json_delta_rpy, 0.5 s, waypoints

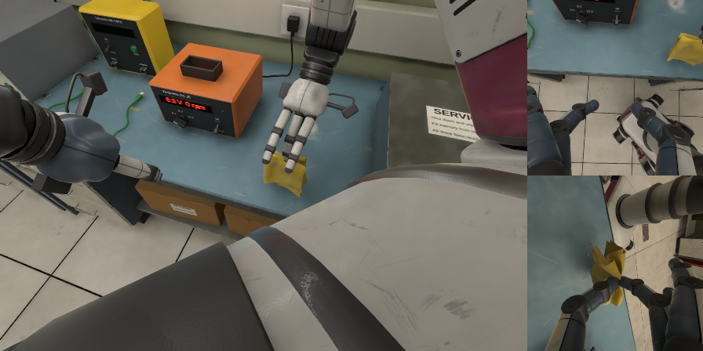R 397 -233 116, -34 46 -82, -49 66 57, 0, tips 0 -6 145, 23 80 145, 0 12 146, -23 78 145. L 427 46 192, 29 -32 -90, -72 -69 1, 45, tips 0 32 145, 23 -103 129, 0 -31 147, -23 -100 131. Camera 125 -33 505, 52 -26 -82, -45 -89 0

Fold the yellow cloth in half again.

{"right": {"position": {"x": -72.4, "y": 78.8, "z": -21.1}, "rotation": {"roll": 0.2, "pitch": 0.3, "yaw": 0.1}, "thumb": {"thumb_x": 0.0, "thumb_y": 7.5, "thumb_z": -3.2}, "index": {"index_x": 0.0, "index_y": -0.3, "index_z": 0.1}, "middle": {"middle_x": 0.0, "middle_y": -13.0, "middle_z": -5.2}, "ring": {"ring_x": 0.0, "ring_y": 0.4, "ring_z": 0.3}}, "left": {"position": {"x": -0.2, "y": 0.3, "z": 0.2}, "rotation": {"roll": 0.0, "pitch": -0.1, "yaw": 0.0}, "grip": 0.36, "thumb": {"thumb_x": 0.0, "thumb_y": 0.5, "thumb_z": -0.2}, "index": {"index_x": 0.0, "index_y": 0.4, "index_z": 0.6}, "middle": {"middle_x": 0.0, "middle_y": -0.7, "middle_z": -0.1}, "ring": {"ring_x": 0.0, "ring_y": -2.8, "ring_z": -2.8}}}
